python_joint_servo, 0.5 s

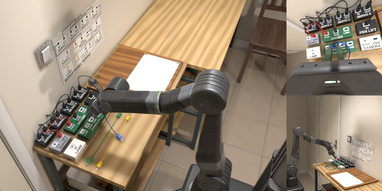R joints -5 19 89 3 37 10, 611 -11 111, 57 8 -82, -8 -99 -15, 14. Torso joints 251. Base. Camera 99 615 1045, 27 -63 -72, -91 -40 1
arm.servo_j([-0.085, 0.330, 1.550, 0.057, 0.648, 0.174])
arm.gripper.move(0.014)
torso.move(0.251)
base.move(0.000, 0.000, 0.000)

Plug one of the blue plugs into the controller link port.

arm.servo_j([-0.061, 0.389, 1.661, -0.061, 0.396, 0.108])
arm.gripper.move(0.000)
